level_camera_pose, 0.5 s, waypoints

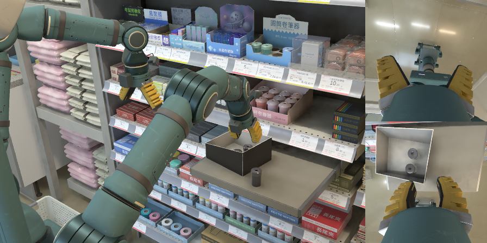R 156 641 1197, 20 93 32, 85 0 -52, 44. L -152 484 1130, 0 100 0, 77 0 -64, 87. Camera 796, -3 44 90, 100 7 0
R539660549520593532585500448044 L462621533500600500577500436087

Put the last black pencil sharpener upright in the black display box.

R544671533516589543594500465049 L462621532500600500577500436087
